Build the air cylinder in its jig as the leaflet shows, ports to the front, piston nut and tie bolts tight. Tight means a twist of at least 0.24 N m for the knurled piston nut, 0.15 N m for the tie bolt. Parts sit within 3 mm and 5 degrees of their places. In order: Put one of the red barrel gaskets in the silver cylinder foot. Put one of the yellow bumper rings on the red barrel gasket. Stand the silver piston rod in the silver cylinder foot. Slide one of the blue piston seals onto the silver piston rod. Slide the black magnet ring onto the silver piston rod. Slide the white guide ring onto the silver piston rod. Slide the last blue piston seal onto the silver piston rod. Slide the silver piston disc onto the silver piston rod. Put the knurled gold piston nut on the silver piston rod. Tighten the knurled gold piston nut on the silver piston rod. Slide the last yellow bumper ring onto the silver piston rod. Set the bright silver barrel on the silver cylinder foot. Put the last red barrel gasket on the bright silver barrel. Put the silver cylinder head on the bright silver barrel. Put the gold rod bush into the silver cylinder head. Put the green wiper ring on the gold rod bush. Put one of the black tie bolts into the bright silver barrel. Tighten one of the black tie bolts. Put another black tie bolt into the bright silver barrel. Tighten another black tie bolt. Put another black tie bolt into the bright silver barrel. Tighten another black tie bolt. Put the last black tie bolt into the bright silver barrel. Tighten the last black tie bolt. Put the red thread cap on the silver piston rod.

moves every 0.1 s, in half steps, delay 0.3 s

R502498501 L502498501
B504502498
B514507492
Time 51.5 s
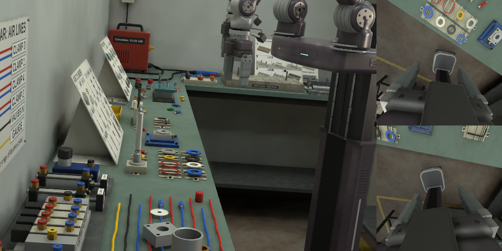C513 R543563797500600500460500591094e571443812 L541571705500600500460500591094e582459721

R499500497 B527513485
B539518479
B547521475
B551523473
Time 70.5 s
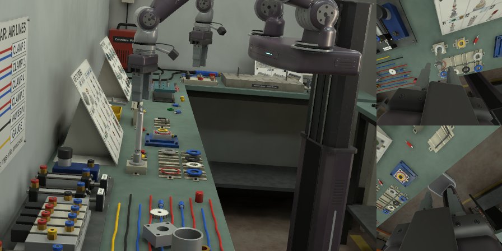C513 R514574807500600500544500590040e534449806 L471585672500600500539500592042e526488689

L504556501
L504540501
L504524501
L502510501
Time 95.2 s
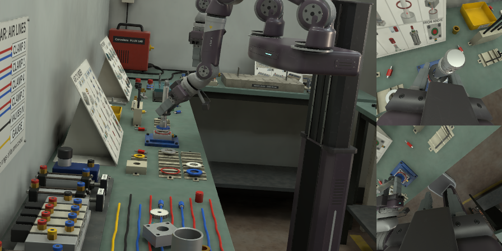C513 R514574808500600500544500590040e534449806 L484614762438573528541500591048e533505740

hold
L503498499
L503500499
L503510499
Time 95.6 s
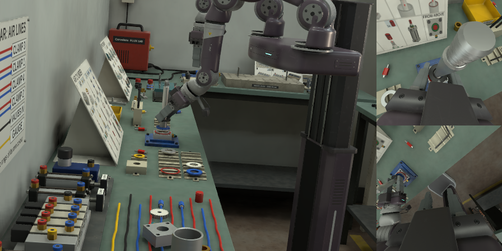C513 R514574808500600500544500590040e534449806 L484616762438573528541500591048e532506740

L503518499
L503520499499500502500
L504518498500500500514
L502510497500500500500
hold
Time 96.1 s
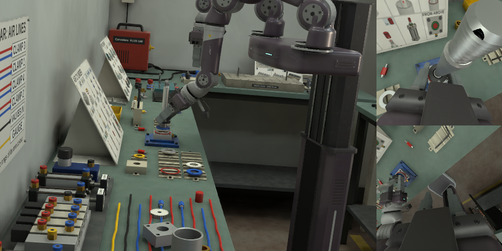C513 R514574808500600500544500590040e534449805 L484620762438573528541500591048e532510741

L503496499
hold
hold
hold
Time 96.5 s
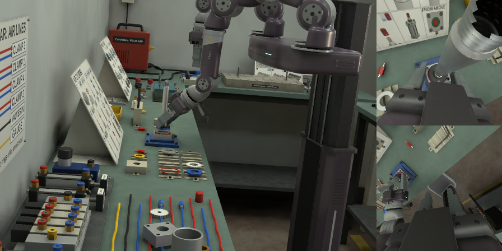C513 R514574808500600500544500590040e534449806 L484622762438573528541501591062e532511740

L527482489
L553466475
L561468452500494500500
L557478430500488500500
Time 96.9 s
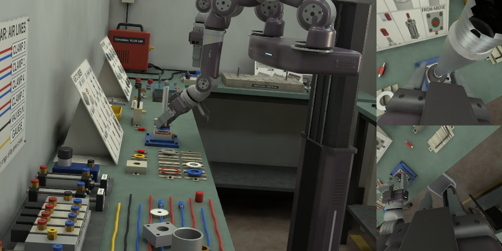C513 R514574808500600500544500590040e534449806 L485621762438573528541500591062e532511740

L545494412500484500500
L530506402500478500503
L521512401500474500500
L521512401500474500500
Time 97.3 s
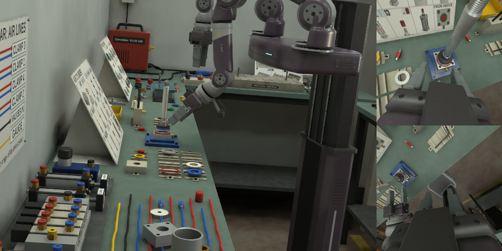C513 R515574808500600500544500590040e534449806 L498615747436573523534500594062e533504734

L523512400500472500496
L525510399499470502500e488522435
L526510397499470502500
L524510396500468500500
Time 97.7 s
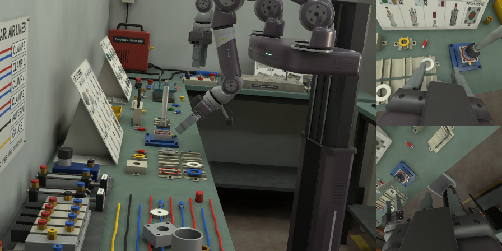C513 R514574807500600500544500590040e534449806 L502618728433573512518500598064e532507724

L526512397500466500500
L528510401500466500500
L526506414498470499500
L522504431497476501500
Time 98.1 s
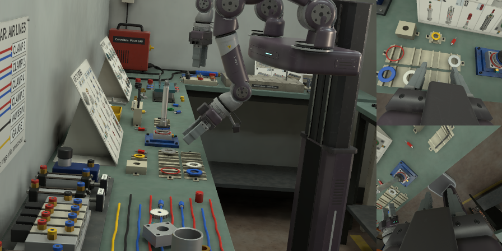C513 R514574807500600500544500590040e534449806 L508621703432573495492499600061e531511704

L514502461499486502500
hold
hold
hold
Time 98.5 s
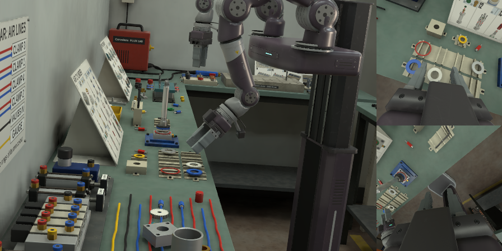C513 R515574807500600500544500590040e534449806 L512622688434573483475499597061e533513693

L503498499
L503502499
L504522498
L504542498498500499500
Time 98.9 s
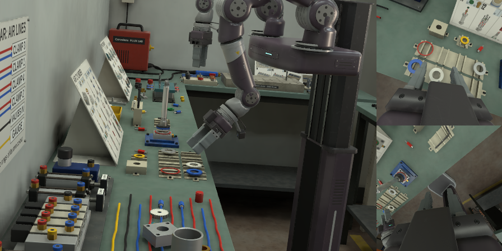C513 R514574807500600500544500590040e534449806 L512622688434573483474500597061e533513693

L503548499
L500542500
L502528501
L503516499
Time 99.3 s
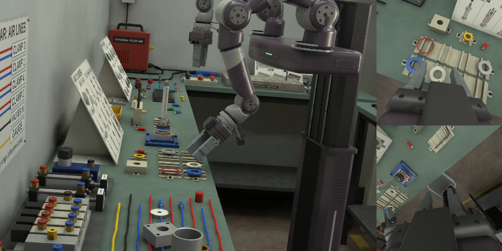C513 R514574807500600500544500590040e534449806 L512630688434573482475500597061e533521694

L503506499
hold
L502498501500500500460
L502498501500500500460
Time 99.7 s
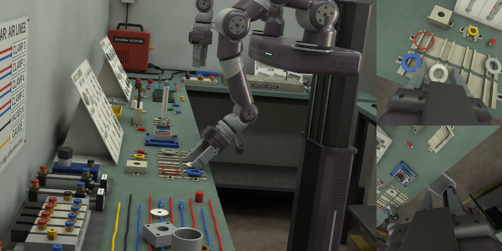C513 R514574807500600500544500590040e534449806 L512635688434573482474500597061e534526694

L500498500500500500460
L501498498500500500490
L503498499500500500490
L503498499502500501490
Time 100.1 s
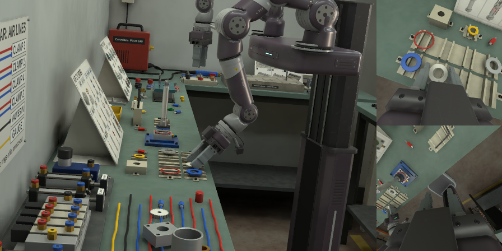C513 R514574807500600500544500590040e534449806 L512635688434573482474501597047e534526694

hold
L502498501500500500500
hold
hold
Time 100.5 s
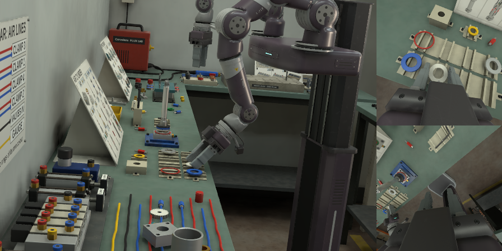C513 R514574807500600500544500590040e534449806 L512634688434573483474500597047e534525693

hold
hold
L498468506500502500500
L494436516500506500500
L487424537500512500500
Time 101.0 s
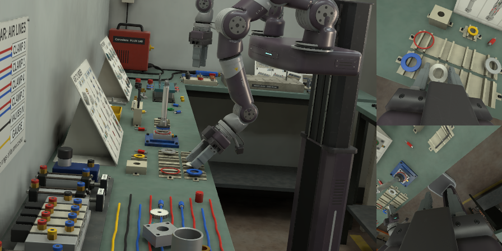C513 R514574807500600500544500590040e534449806 L512634688434573483474500597047e534525694

L478426558500520500500
L474434572500524500500
L470440577502526501500
L471440579502526501500
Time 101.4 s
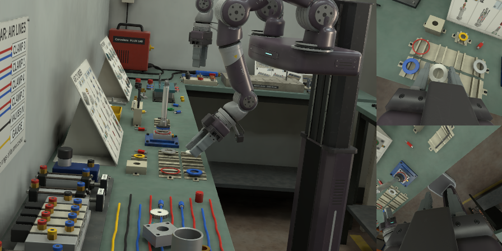C513 R514574807500600500544500590040e534449806 L510623692434573486479500598047e532514697

L472440582500526500500
L472440582500524500500
L474438581502524501500
L474436581502522501500
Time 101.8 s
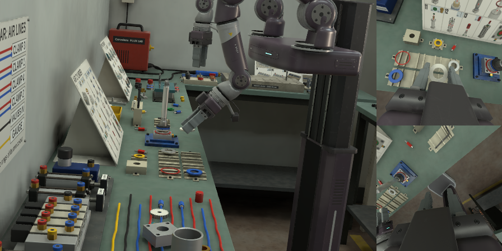C513 R514574807500600500544500590040e534449806 L504609708432573498497500600047e532499709

L474438579500520500500
L476440575500520500500
L477438574503520499500
L475438573503520499500
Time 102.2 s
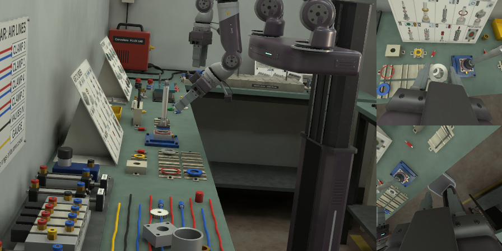C513 R514574808500600500544500590040e534449806 L497594728433573511516501599047e537481723

L472438575500518500500
L469444578500516500500
L471454579500516500500
L478486565500514500500
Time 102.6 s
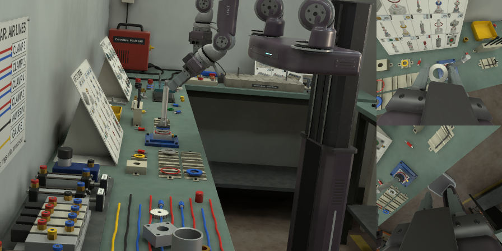C513 R514574808500600500544500590040e534449806 L491581745435573520530500595047e543470729

L486518543502510501500
L494518520
L502506504
hold
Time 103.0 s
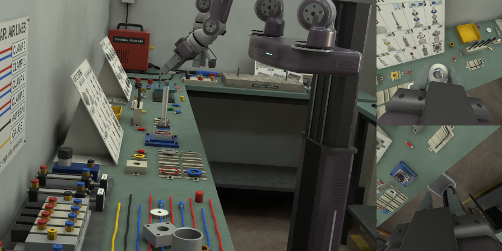C513 R514574808500600500544500590040e534449806 L484575760438574526540501592047e544470735

hold
hold
hold
L504504498
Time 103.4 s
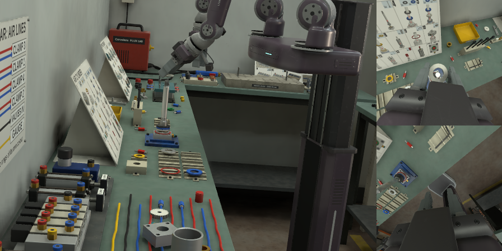C513 R514574807500600500544500590040e534449806 L484577762438573528541500591047e543470735

L507508497499500497500
L507516497
L504528498
L504542498
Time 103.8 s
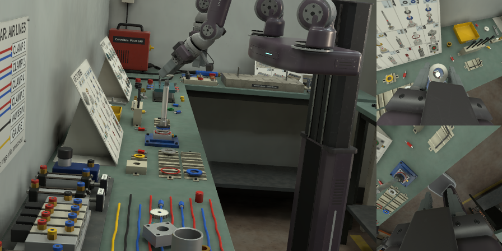C513 R514574808500600500544500590040e534449806 L484578762438573528541500591047e543471736

L504554498
L504568501
L504580501
L506584499
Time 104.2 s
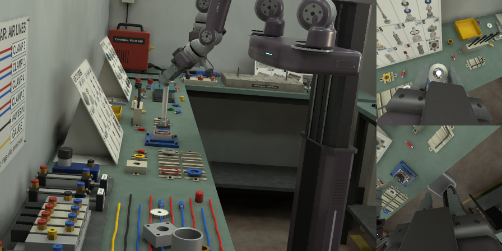C513 R514574808500600500544500590040e534449806 L484586762439574527541500591047e539479737

L504584498
L504572498
L504556498
L504536498
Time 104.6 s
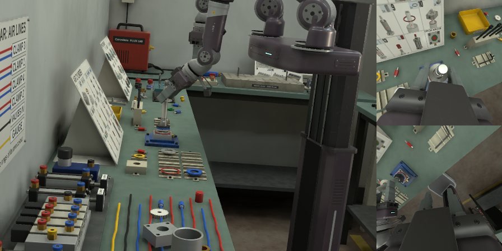C513 R514574808500600500544500590040e534449806 L484602762439574528541500591047e535492739

L504522498
hold
L501502498
L501498498
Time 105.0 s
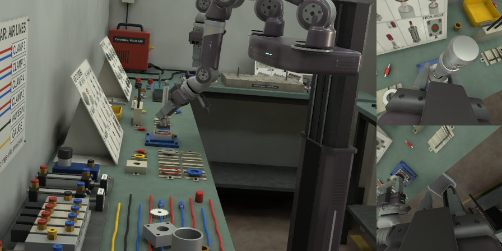C513 R514574808500600500544500590040e534449806 L485615762439574528541500591047e533505741

hold
hold
L501500498501500503500
L501502498
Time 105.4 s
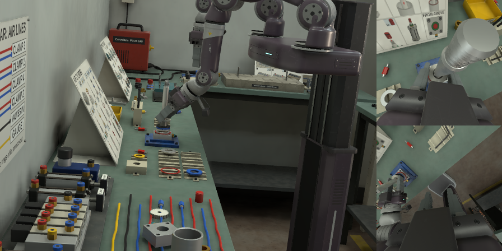C513 R514574808500600500544500590040e534449806 L485617762439574528541500591047e532506741

L501508498
L502514497
L504514498
L503510499500500500514
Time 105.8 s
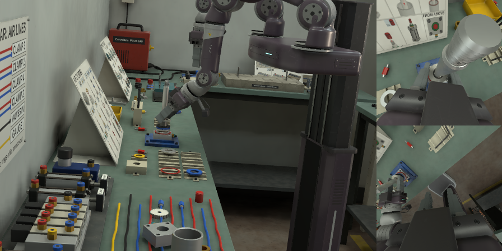C513 R514574808500600500544500590040e534449806 L484617762438573528541500591047e532507741

hold
hold
hold
hold
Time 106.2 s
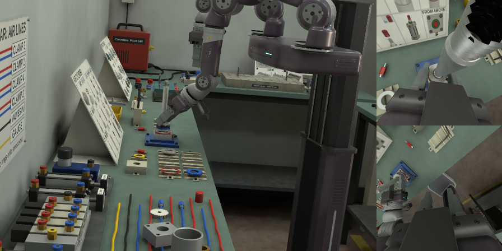C513 R514574808500600500544500590040e534449806 L484620762438573528541500591061e532510741

hold
L529480486
L556462470
L562466443500498500500
Re502500501 L554480419500494500500e488480453
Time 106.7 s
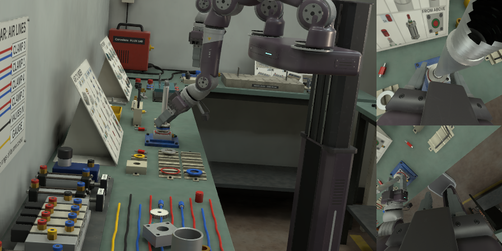C513 R514574808500600500544500590040e534449806 L487619761438573528541500591061e533508740

L540494404500494500500
L527506398500494500500
L523512397500494500500
L525512399500494500500
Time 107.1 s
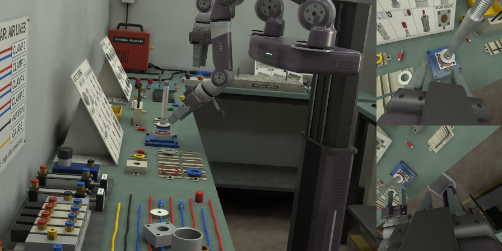C513 R515574808500600500544500590040e534449805 L498614745437573526538500592061e531503731

L523512397500494500500
L520510395499494502500
L521510394499492502500
L523510393500492500500
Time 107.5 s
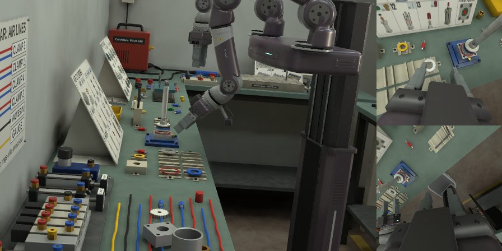C513 R514574807500600500544500590040e534449806 L502616725437574524535500594061e529505714

L522510395500494500500
L520512395500494500500
L522510395500494500500
L524506396498494499500
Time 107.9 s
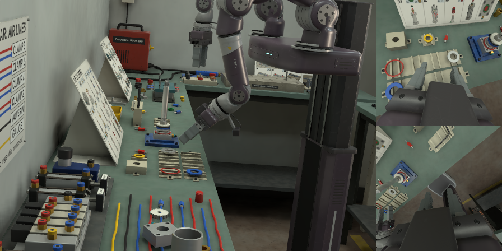C513 R514574807500600500544500590040e534449806 L507619699435573521530500595061e535509682

L522506406498494499500
L517504425500494500500
L509502458
L502500489498498499500
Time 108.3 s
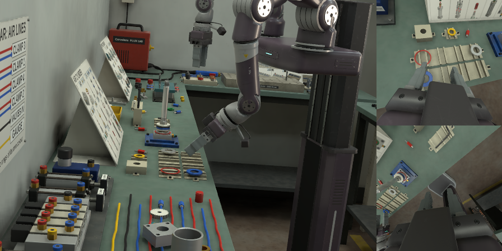C513 R515574807500600500544500590040e534449806 L511621678434573518527500596061e544510665

L499498502
hold
hold
hold
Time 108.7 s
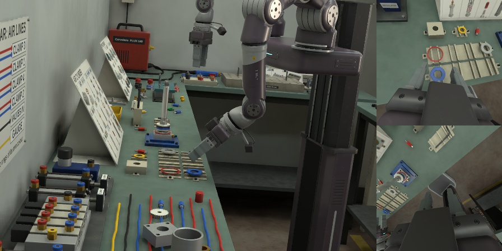C513 R515574807500600500544500590040e534449806 L513622670434573517525500597061e550511658

hold
L501498503
hold
hold
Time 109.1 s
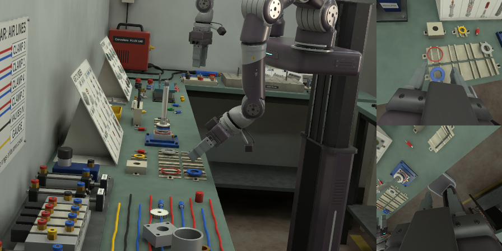C513 R515574807500600500544500590040e534449806 L513622670434573517524500597061e550511658

hold
L502520504
L504542505
L502546504
L503540502
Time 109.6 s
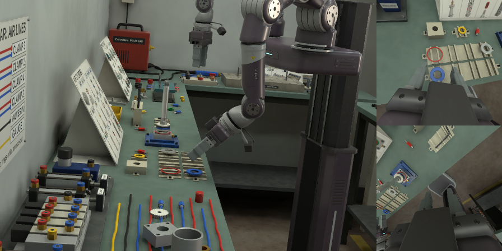C513 R514574807500600500544500590040e534449806 L512622671434573517524500597061e549511659

L503528502
L502516501
L502506501
hold
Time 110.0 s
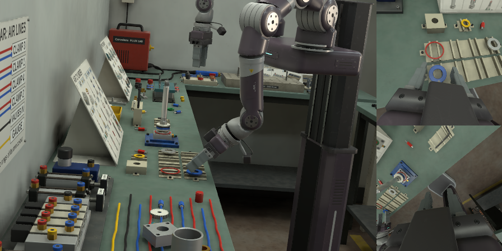C513 R514574807500600500544500590040e534449806 L513632671434573517525500597061e549520659

hold
L502498501500500500460
L502498501500500500460
L502498501500500500460
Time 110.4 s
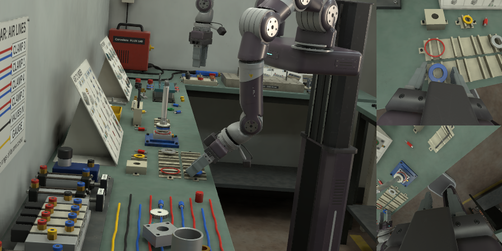C513 R515574807500600500544500590040e534449806 L513634671434573517524500597061e549523659

L502498501500500500490
L502498501500500500490
L502498501500500500490
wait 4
L501468510
L496438524500502500500
L488428547500504500500
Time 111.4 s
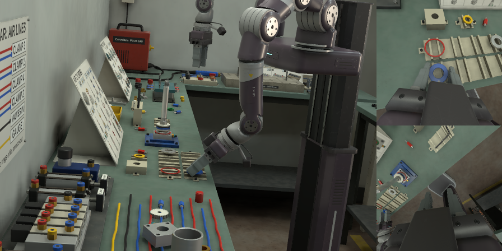C513 R514574807500600500544500590040e534449806 L513634671434573517524500597046e549523659

L480432569502506501500
L477438578502506501500
L475444584502506501500
L474446586501506503500
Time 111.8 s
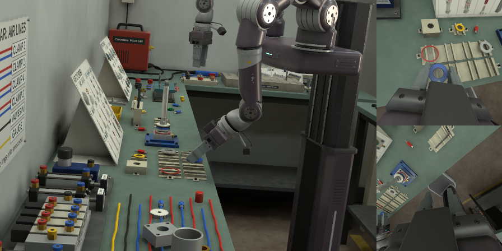C513 R515574807500600500544500590040e534449806 L511624677435574517525500597046e546512663

L474448589
L474448586502506501500
L477448585
L478446584500506500500
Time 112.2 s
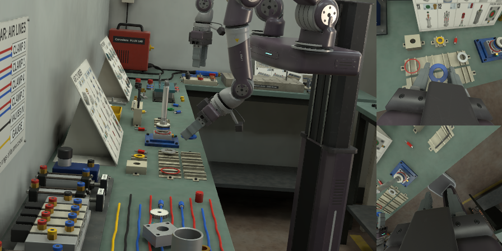C513 R514574807500600500544500590040e534449805 L505610697435573520529500596046e536497685

L477444581500506500500
L477444581502506501500
L476444583502506501500
L475444584502506501500
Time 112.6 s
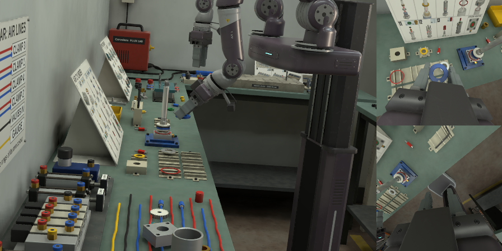C513 R514574807500600500544500590040e534449805 L499598716436574522533500595046e534485705

L475444584500506500500
L475444584500506500500
L476446583
L474452581502506501500
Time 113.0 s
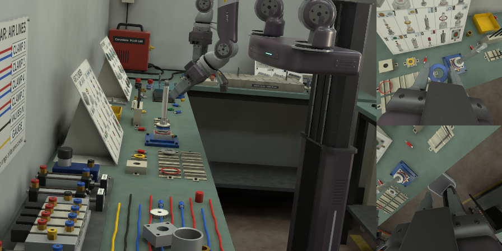C513 R514574807500600500544500590040e534449805 L494587732436573524536500593046e538476717

L474462581
L482492567500504500500
L489520548500504500500
L494520523
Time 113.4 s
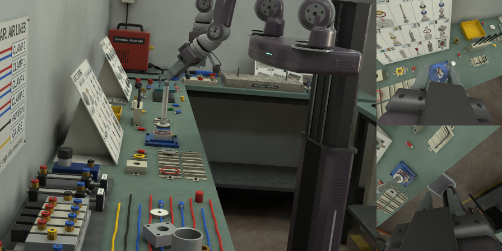C513 R514574808500600500544500590040e534449805 L487575753437573527540500592046e545467731

hold
hold
hold
hold
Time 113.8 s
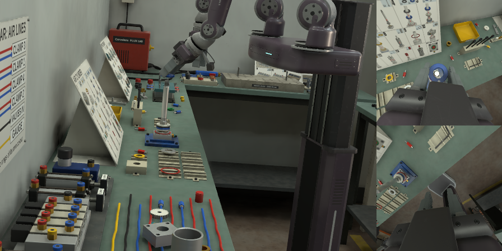C513 R514574808500600500544500590040e534449805 L484577763438573528541500591046e543470736

L503500499
hold
L504500498
hold
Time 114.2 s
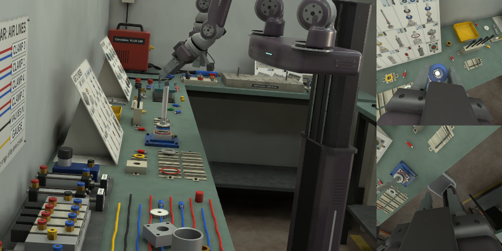C513 R515574807500600500544500590040e534449806 L485578762438573528541500591046e543470736

hold
hold
L502502497
L501508496
L502516497
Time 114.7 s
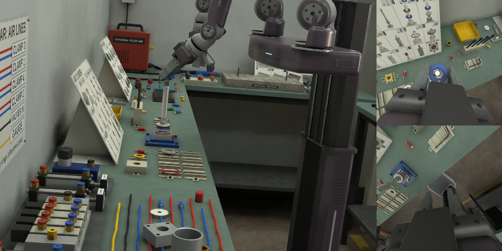C513 R514574808500600500544500590040e534449806 L485578762438573528541500591046e543471736

L503524499
L503540499
L503556499
L503570499
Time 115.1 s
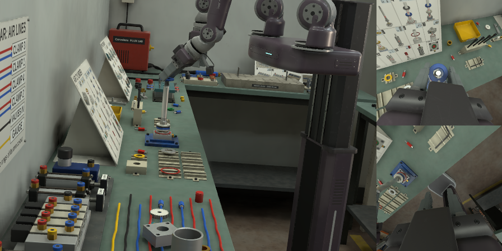C513 R514574808500600500544500590040e534449806 L484581762438573528541500591046e542473736

L503580499
L503584499
L506582499
L507570497
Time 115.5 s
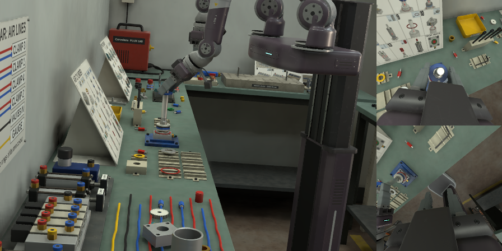C513 R514574808500600500544500590040e534449806 L484595762438574528541500591046e537483738

L507554497
L504534498
L504520498
L504510498
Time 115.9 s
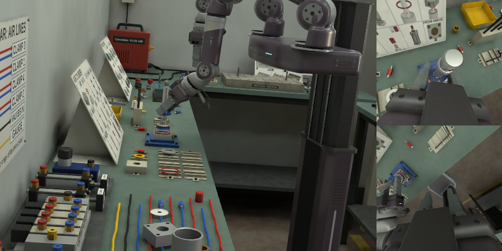C513 R514574808500600500544500590040e534449805 L484612762438573528541500591046e533500740

hold
hold
hold
hold
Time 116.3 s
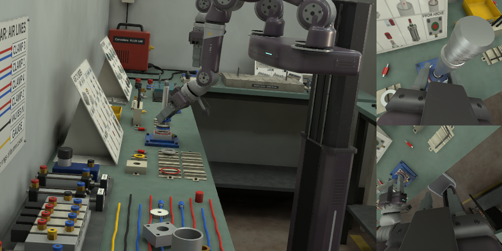C513 R514574808500600500544500590040e534449806 L485617762438573528541500591046e532506741

L501496498
hold
L501496498
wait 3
L501500498
L501502498
